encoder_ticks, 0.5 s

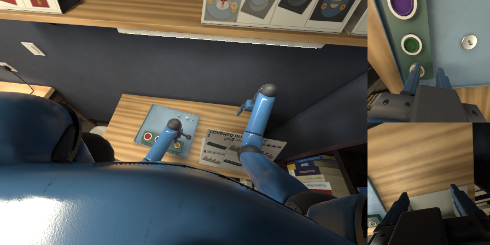R joints 7 26 88 0 -114 -7, 575 -277 211, 0 0 -100, 0 -100 0, 94. L joints -17 -11 110 0 -99 87, 354 133 76, 0 0 -100, 94 -34 0, 37. Torso joints 806. Base. Camera 91 15 892, 44 11 -89, 25 -97 0
2129,2345,3045,2048,754,1968,94,1857,1921,3300,2047,923,3036,37,806,0,0,2048

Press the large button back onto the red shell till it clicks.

2128,2345,3045,2048,754,1968,94,1916,2000,3220,2047,927,3156,37,806,0,0,2048
